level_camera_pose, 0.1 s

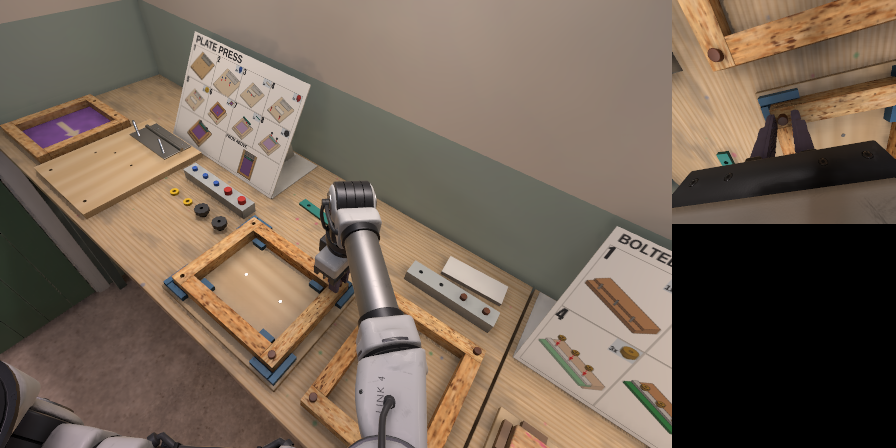R 53 589 373, 0 100 0, -62 0 -79, 21. Base. Camera 644, 6 74 67, 100 -8 0
R513647343500600500438500421021 B500500500

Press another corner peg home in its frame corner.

R513647343500600500438500421000
